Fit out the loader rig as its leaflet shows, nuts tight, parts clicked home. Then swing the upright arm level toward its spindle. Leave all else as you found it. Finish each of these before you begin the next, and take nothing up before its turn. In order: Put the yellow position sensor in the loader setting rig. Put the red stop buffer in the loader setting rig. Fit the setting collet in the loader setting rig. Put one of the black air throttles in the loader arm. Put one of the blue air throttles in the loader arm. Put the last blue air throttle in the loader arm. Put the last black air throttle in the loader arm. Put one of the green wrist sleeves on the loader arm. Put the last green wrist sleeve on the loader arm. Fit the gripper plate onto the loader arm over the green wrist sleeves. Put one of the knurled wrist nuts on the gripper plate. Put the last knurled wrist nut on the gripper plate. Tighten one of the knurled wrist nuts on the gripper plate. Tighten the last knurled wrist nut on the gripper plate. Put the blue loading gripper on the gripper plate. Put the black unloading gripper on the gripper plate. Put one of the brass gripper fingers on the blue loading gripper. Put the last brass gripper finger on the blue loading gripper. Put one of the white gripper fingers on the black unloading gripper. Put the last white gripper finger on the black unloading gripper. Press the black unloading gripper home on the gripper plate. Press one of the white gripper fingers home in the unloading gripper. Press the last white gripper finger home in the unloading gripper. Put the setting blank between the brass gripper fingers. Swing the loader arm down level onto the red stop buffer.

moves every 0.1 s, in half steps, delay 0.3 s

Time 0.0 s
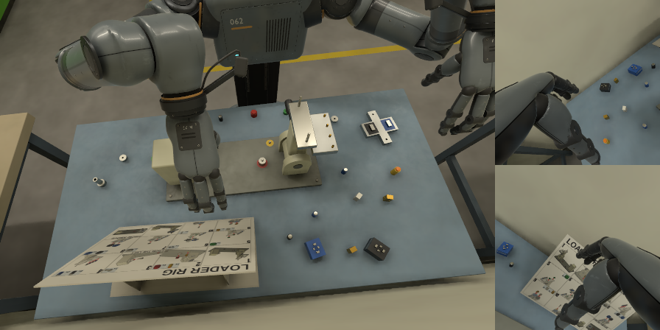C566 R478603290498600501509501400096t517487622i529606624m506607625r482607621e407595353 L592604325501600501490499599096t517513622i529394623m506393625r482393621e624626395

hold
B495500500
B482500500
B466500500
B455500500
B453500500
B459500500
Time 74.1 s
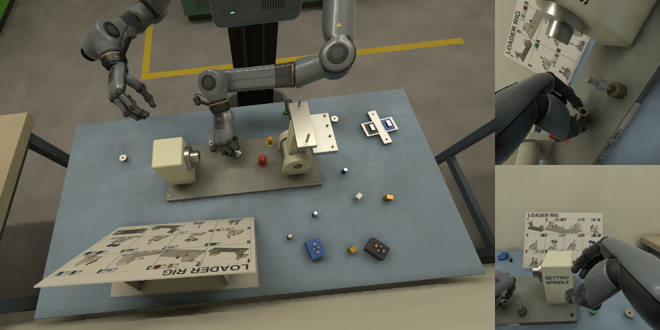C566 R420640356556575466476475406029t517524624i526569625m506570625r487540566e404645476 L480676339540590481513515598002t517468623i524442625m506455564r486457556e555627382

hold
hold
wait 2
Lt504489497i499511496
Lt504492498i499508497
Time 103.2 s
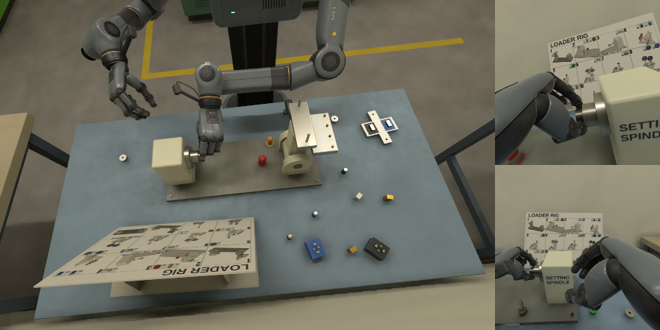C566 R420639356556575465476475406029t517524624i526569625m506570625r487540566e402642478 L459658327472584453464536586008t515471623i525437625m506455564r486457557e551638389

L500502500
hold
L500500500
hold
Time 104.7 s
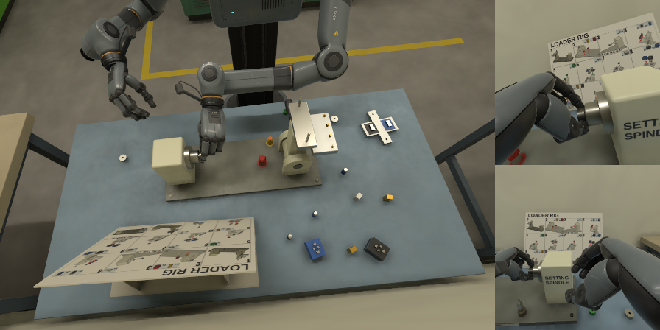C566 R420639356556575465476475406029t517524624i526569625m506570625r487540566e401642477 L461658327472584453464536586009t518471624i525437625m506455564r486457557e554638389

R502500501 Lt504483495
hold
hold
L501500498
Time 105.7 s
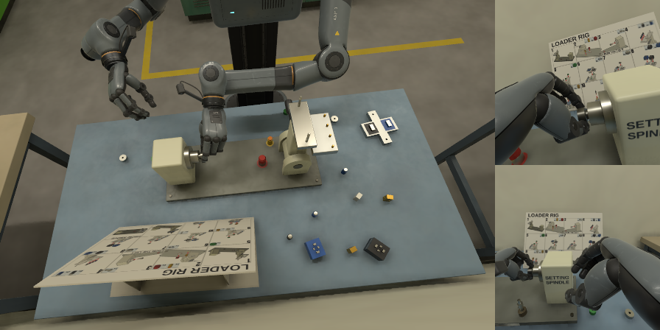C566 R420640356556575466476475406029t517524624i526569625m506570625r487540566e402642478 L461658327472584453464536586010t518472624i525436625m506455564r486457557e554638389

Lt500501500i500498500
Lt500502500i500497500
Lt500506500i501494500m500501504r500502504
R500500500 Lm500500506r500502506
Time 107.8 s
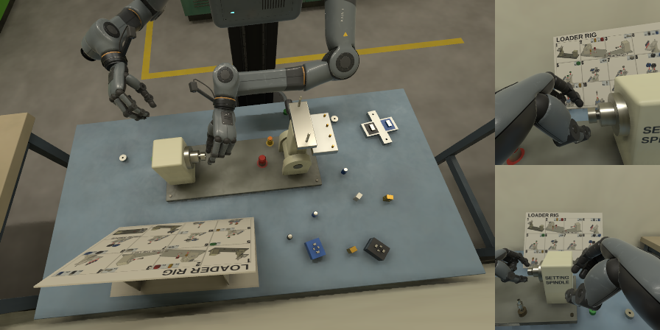C566 R420640356556575466476475406029t517524624i526569625m506570625r487540566e402642478 L466659327455577454461529587021t517479624i526428625m506457575r487460566e564642393

L507504500499506525500
L504502500499504518500
L503502502500502512500
hold
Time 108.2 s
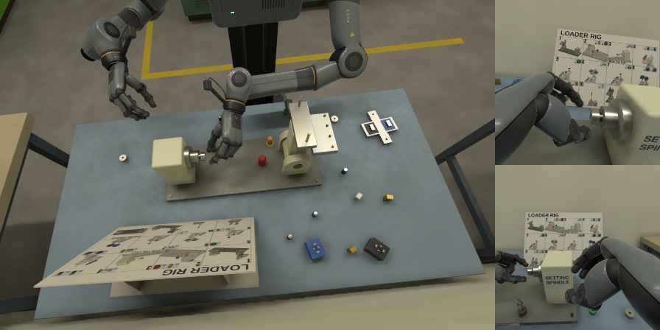C566 R420640356556575466476475406029t517524624i526569625m506570625r487540566e402642478 L467659327437565457460521589021t517479624i526428625m506457575r487460566e571645397

L500500500
hold
hold
Lt500496500i500503500
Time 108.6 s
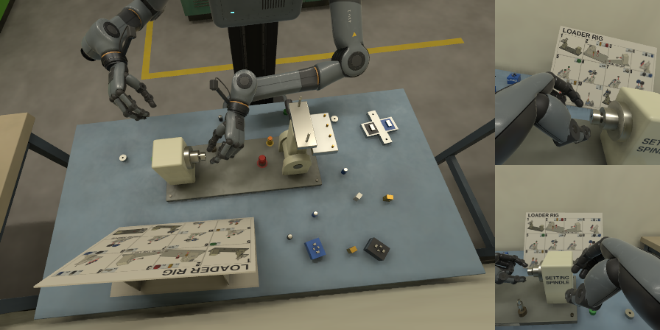C566 R420640356556575466476475406029t517524624i526569625m506570625r487540566e402642478 L467659327434562457459518590021t517479624i526428625m506457575r487460566e573646399

Lt500494500i500505500
Lt500494500
Lt500494500i500505500
Lt500495500i500505500
Lt500495500i500505500
Lt500495500i500505500
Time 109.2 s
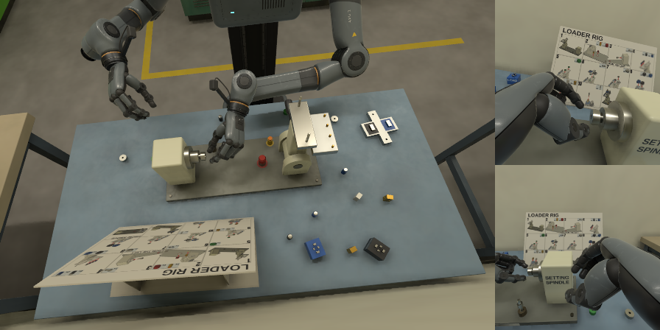C566 R420640356556575466476475406029t517524624i526569625m506570625r487540566e402642478 L467659327434562457459518590012t517474624i525433625m506457575r487460566e573646399

Lt500495500i500505500
Lt500495500i500505500
Lt500494500i500505500
Lt500494500i500505500
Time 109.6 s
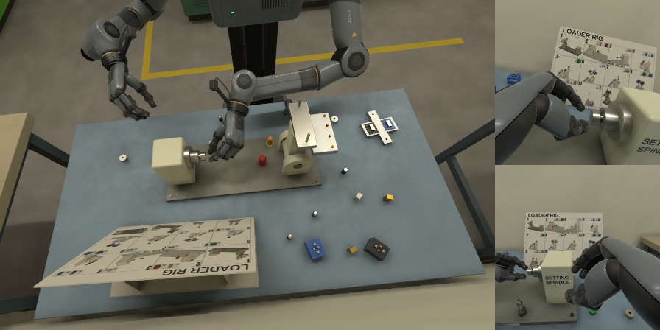C566 R420640356556575466476475406029t517524624i526569625m506570625r487540566e402642478 L467659327434562457459518590004t517468624i525438625m506457575r487460566e573646399

Lt500494500i500506500
Lt500497500
Lt500493498i499507498
Lt501489496i499511496m500500497r500499498
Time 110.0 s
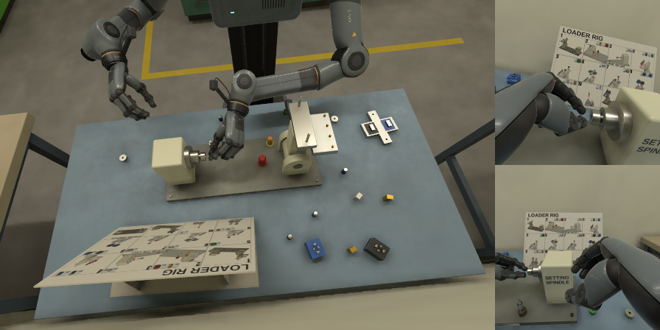C566 R420640356556575466476475406029t517524624i526569625m506570625r487540566e402642478 L467659327434562457459518590000t517462624i524444625m506457575r487460566e572646399

Lt502485495i499514494r500500497
Lt503484494i499516493m500500497r500500497
Lt503485494m500500497r500500497
Lt503487495i499514494m500500497r500500497
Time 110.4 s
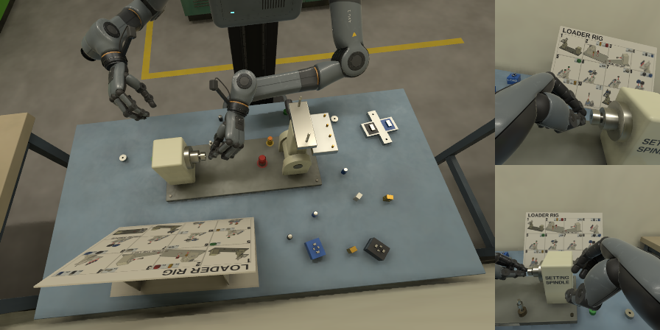C566 R420640356556575466476475406029t517524624i526569625m506570625r487540566e402642478 L467659327434562457459518590000t516458624i524448625m506456574r487460566e573646399

Lt503487495m500500497r500500497
Lt504486495m500500497r500499497
L498500499t504487495m500500497
L494500499m500499498
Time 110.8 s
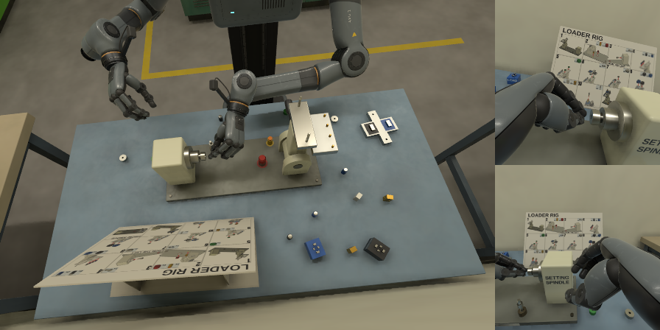C566 R420640356556575466476475406029t517524624i526569625m506570625r487540566e402642478 L467659327434562457459518590000t515456623i524449625m506456569r487460561e573646399

L491498499r500499499
L491498499
L492500498
L494500499
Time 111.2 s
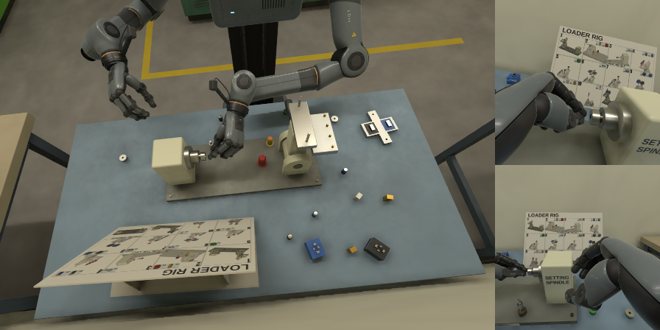C566 R420640356556575466476475406029t517524624i526569625m506570625r487540566e402642478 L466659327434562457459518590000t515456623i524449625m506456566r487459559e571646398

L496500500e497496494
L495500501
L494500499
L493500500
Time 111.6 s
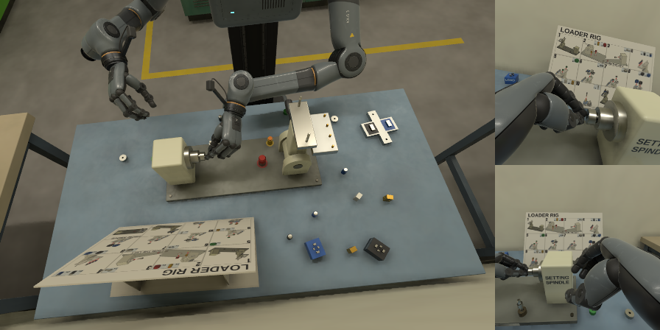C566 R420640356556575466476475406029t517524624i526569625m506570625r487540566e402642478 L465659327434562457459518590000t515456623i524449625m506455566r487458558e570646398

L493500500
L491500499
L490500501
L486500501
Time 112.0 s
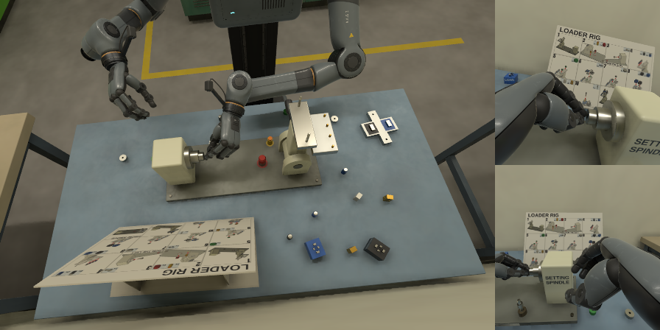C566 R420639356556575466476475406029t517524624i526569625m506570625r487540566e402642477 L464659327434562457459518589000t515456623i524449625m506455566r487458558e569645397

L484500500
R496502500 L483498502
L481498501
R495502501 L477500500499504502500
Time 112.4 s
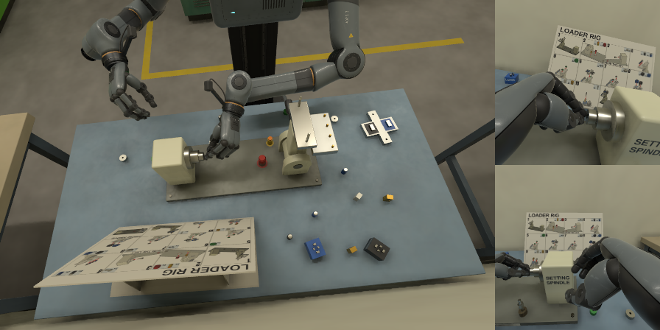C566 R421639356556575466476475406029t517524624i526569625m506570625r487540566e402642477 L464659327434562457458518589000t515456623i524449625m506455566r487458558e569646397

R496502500 L496500500500500500500 B500500500
L496500502500502500500i499513494
hold
hold
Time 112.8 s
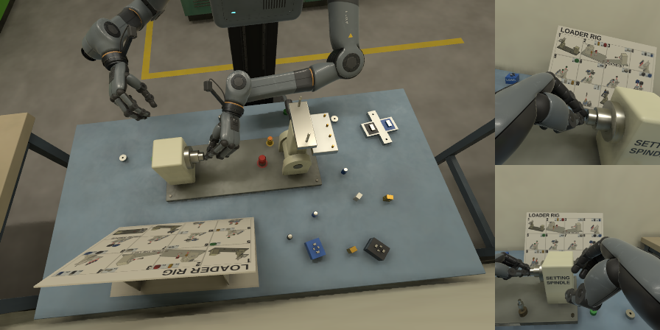C566 R421639356556576466476475406029t517524624i526569625m506570625r487540566e402642477 L464659327434561456458518589000t515456623i524450625m506455566r487458558e568646398

Lt504486494i499514493
Lt504485494i499515493
R500500500 L496500500t504484494i499517492m500500499
L496500502t504482493i498519491r500500499
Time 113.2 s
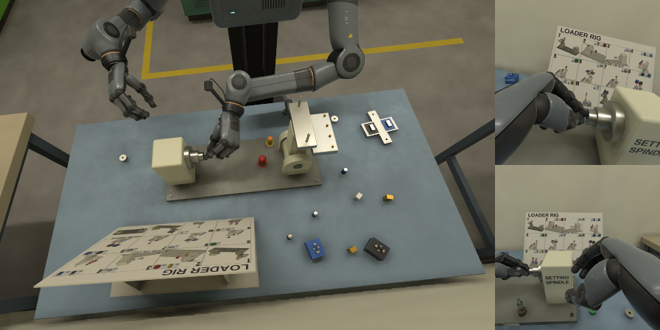C566 R420640356556575466476475406029t517524624i526569625m506570625r487540566e402642477 L464659327434562456458519589000t515456623i524449625m506455566r487458558e569646398

L495500501500502500500t505483493m500500498
R497500501 L492500502t505487495i499515493m500500499
Lt505488496i499513494
L490500501m500500501r500500501
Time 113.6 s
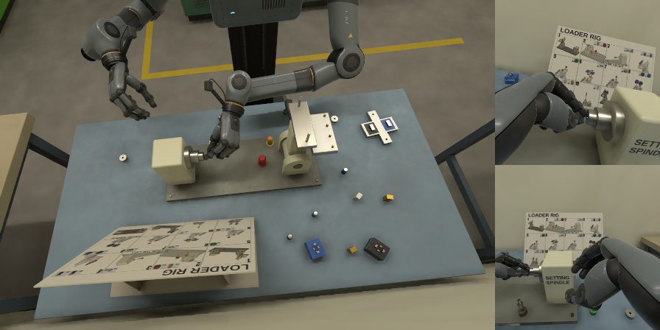C566 R421640356556575466476475406029t517524624i526569625m506570625r487540566e402642477 L464659327434562457459519589000t514455623i524450625m506455565r487458557e569646398

L488500500t504488495i499514494
L486500501t504489496i499512495m500500501
Lm500500501
L484500500t504488495i499513494
R496502500e493490505 L481500501499504502500
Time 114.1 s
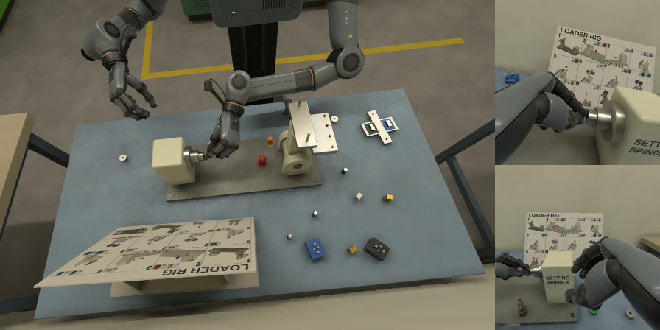C566 R421639356556575466476475406029t517524624i526569625m506570625r487540566e402642477 L464659327435562456458519589000t514456623i524450625m506455565r487458558e568646398

L478500501t504487495
L476500502t505483494i499516492
L474500501t505483493i499517491m500500499r500500499
L473500503t505485494i499515493
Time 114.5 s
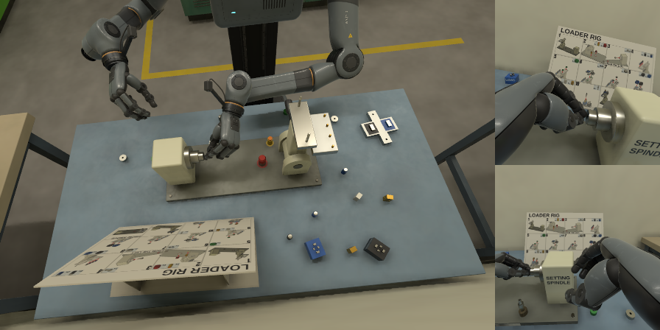C566 R421639356556576466476475406029t517524624i526569625m506570625r487540566e401641478 L464659327434561456458519589000t514456623i524450624m506455566r487458558e568646398

L470500504
Re496494502 L468500503t505485494i499516493
L467500502t505486495i499515493
L465500501t505488496i499513494
L492502498501500498500t505490496i499511495r500500501 B500500500
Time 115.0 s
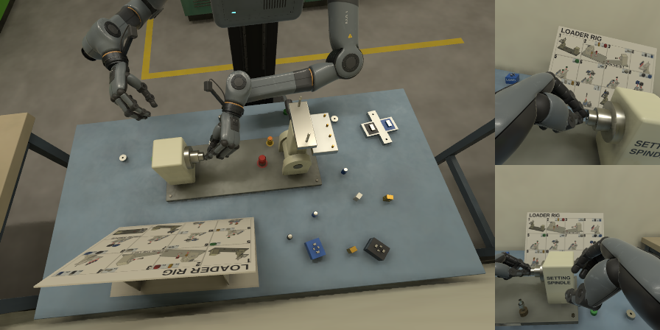C566 R421639356556576466476475406029t517524624i526569625m506570625r487540566e400641478 L464659327435561456457519589000t513455622i524450624m506455565r487458557e567646398

Lt505490496i499510495m500500501
Lt505489496i499511495
L492500502t505485494i499515493
Lt505483493i498517492m500500499
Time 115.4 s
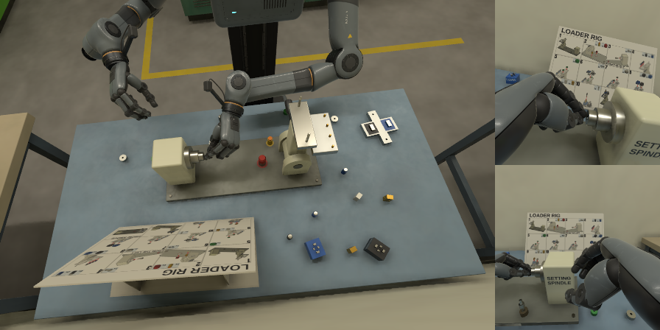C566 R421640356556575466476475406029t517524624i526569625m506570625r487540566e400640478 L464659326435562455457519588000t513456623i524451624m506455565r487458558e568647398

R498500499e492492502 L493500500t505484494i499516492r500500499
R498500499 Lt506486495i499515493
Lt506487495i499514493
Lt505488495i499513494
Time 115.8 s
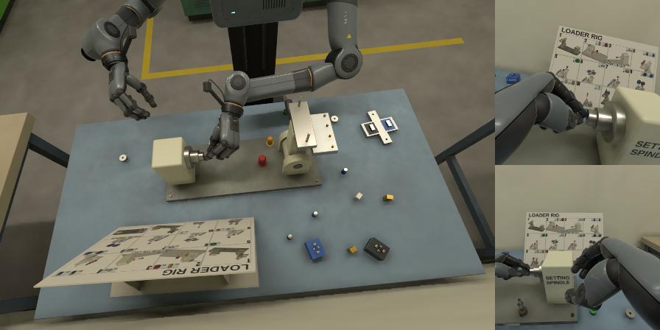C566 R421640356556575466476475406029t517524624i526569625m506570625r487540566e400640478 L464659326435562455457519588000t513454622i524451624m506455565r487458558e568647398

hold
Lt505487495i499514493
Lt506485494i499516492
R497500501e508508498 L492500502
Lt506484494i499517492
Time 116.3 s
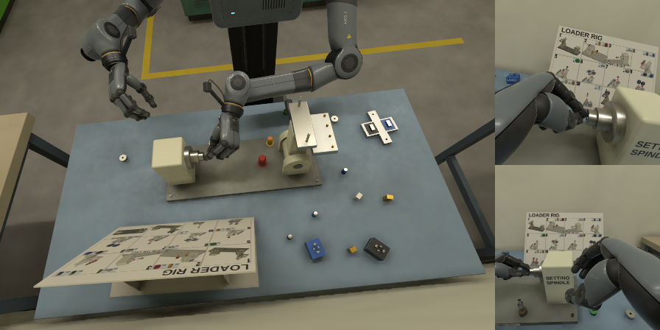C566 R421639356556575466476475406029t517524624i526569625m506570625r487540566e399639478 L464659326435562455457519588000t513455622i524451624m506455565r487458557e568647398

Lm500500499
Lt506486494i499515492
Lt505490496i499511495
Lt505489496i499512495m500500501r500500501
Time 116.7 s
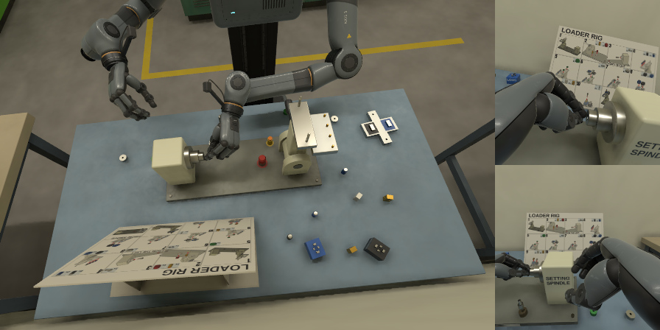C566 R421639356556575466476475406029t517524624i526569625m506570625r487540566e400640478 L464659326436562455457519588000t513454622i524451624m506455564r487458557e567647398

Lt506485494i499516492m500500501
Lt506487495i499515493r500499500
Lt505489496i499512494r500500499
Lt505487495i499513493r500500499
Li499514493r500501500
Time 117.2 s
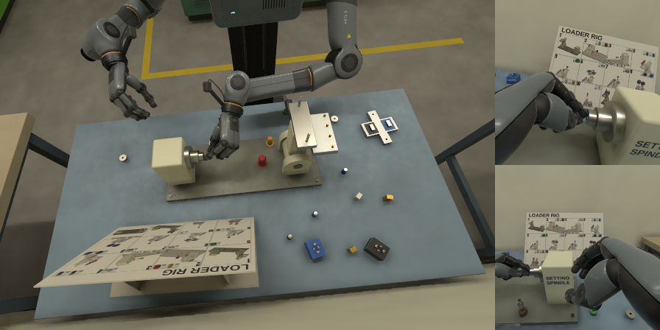C566 R421639356556575466476475406029t517524624i526569625m506570625r487540566e400640478 L464659326436562455457519588000t513454622i524451624m506455565r487458558e567647398

Lt506485494i499517492
Lt506484493m500500499r500499500
L495500501t506485494i499516492
L496500502t506488495i499514493
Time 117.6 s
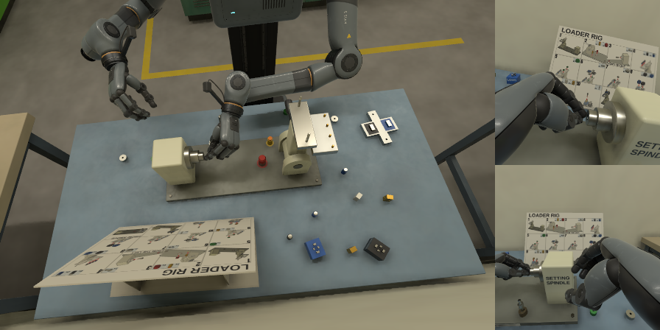C566 R421639356556575466476475406029t517524624i526569625m506570625r487540566e400640478 L464659326436562455457519588000t513454622i524451624m506455565r487458557e567647398

L501500503r500501500
L503500502t506486495i499515493r500501500
L506500501t506485494i499516492
L507500500
L504500500t506488495i499513494
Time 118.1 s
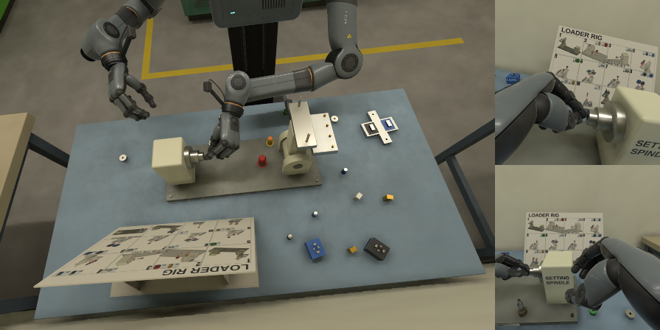C566 R420640356556575466476475406029t517524624i526569625m506570625r487540566e400640478 L464659326435562456457519588000t513454622i524451624m506455564r486457557e568647398

R501500498e492490502 L504500500
Lm500500501
Lt506487495i499514493
hold
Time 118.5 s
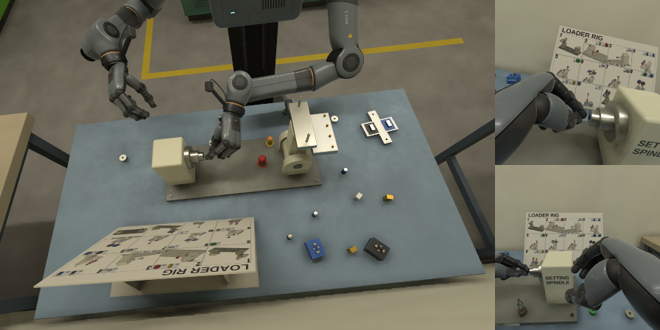C566 R420639356556575466476475406029t517524624i526569625m506570625r487540566e399639478 L465659326435562456458519589000t513454622i524451624m506455564r487458557e569647399

R499500502e508510498 L499500502
Lt506486495i499514493
hold
L498498499499500497500t505495498i499505497m500500502r500501502
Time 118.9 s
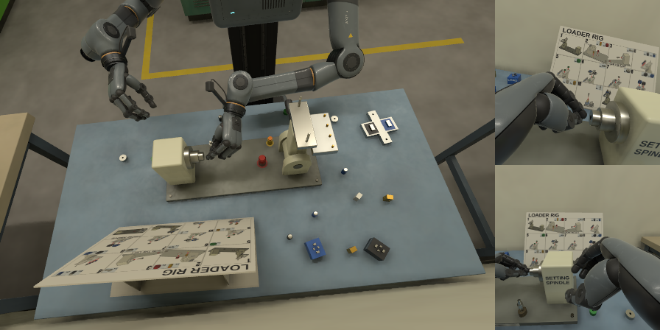C566 R420640356556575466476475406029t517524624i526569625m506570625r487540566e400640478 L465659327435562456457519589000t513454622i524452624m506455565r487458557e569647399

L498498499499500490500t503513501i501488501m500503504r500501505
L496496500499500481500t502524501i502475502m500503507r500501505e490484481
L495496501499500474500t502524501i502478501m500501508r500501506
L492494502497502468500t502516500m500499506r500501505
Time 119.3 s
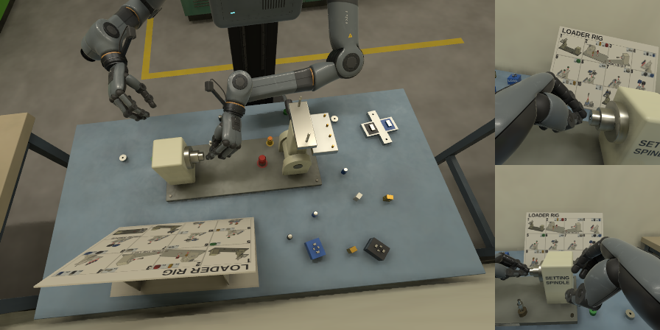C566 R420640356556575466476475406029t517524624i526569625m506570625r487540566e400640478 L465659326437564455458521588000t513456622i524449624m506456567r487459559e569646398

L492494502498502467500t502507500m500498503
L492494502500500468500r500500502
L492496502499500469500e474476478
L492496502500500477500
